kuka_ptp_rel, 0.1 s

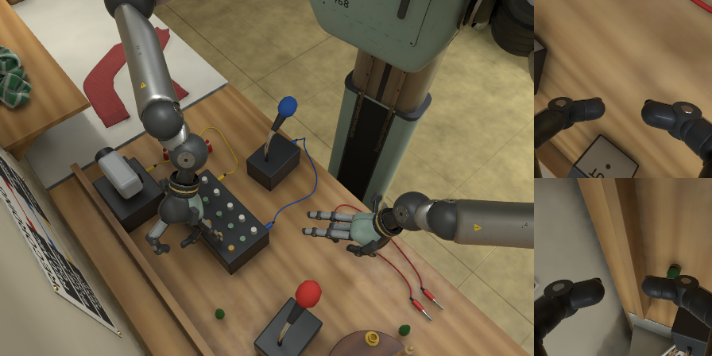R joints 61 40 -88 102 -42 -43 -38, 593 -118 156, 53 15 -83, -83 28 -48, 27, tips 0 -23 129, 23 103 129, 0 21 131, -23 103 129. L joints 61 60 -122 124 -10 -31 50, 323 148 79, 23 -41 -88, -29 83 -47, 26, tips 0 23 129, 23 -103 129, 0 -21 131, -23 -103 129. Torso joints 883. Base. Camera 737 265 1004, -41 -34 -85, -63 78 -1

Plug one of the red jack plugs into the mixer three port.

R: PTP_REL {A1 0.03, A2 -0.01, A3 0.03, A4 0.02, A5 -0.10, A6 0.01, A7 0.06}
R: GRIP(26.6)
L: PTP_REL {A1 0.08, A2 1.71, A3 -0.48, A4 1.03, A5 -1.36, A6 -3.15, A7 2.97}
